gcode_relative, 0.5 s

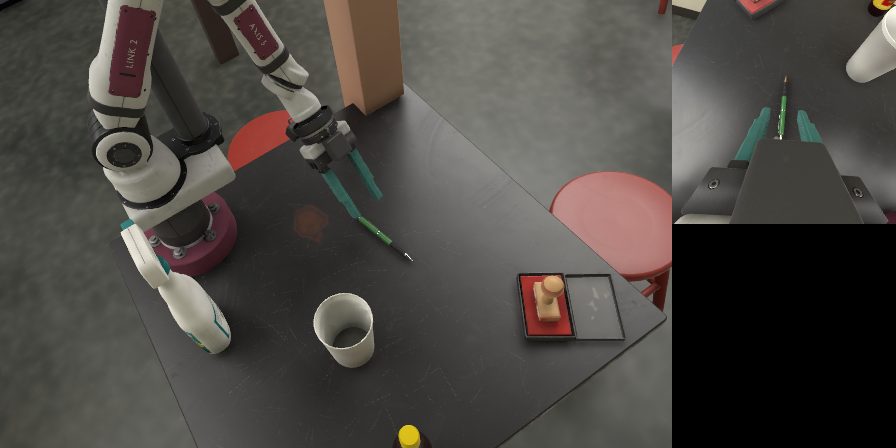R 187 281 820, 58 11 -81, 18 -98 0, 40. Camera 674 59 1564, -53 18 -83, 52 84 -16

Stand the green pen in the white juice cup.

G91 G1 X16.4 Y1.7 Z-45.0
